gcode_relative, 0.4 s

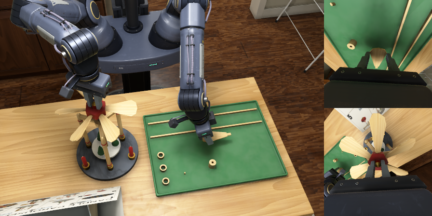R 560 -166 297, 0 1 -100, -50 -86 -1, 17. L 584 193 71, 2 34 -94, -100 4 0, 49. Base. Camera 1182 -77 1082, -59 10 -80, 16 99 1

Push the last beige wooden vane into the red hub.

T1 G91 G1 X0.0 Y0.0 Z0.0 A0.0 B0.0 C0.0 S0.0
T2 G91 G1 X-20.8 Y-11.1 Z32.2 A-0.8 B-2.3 C-12.3 S38.8
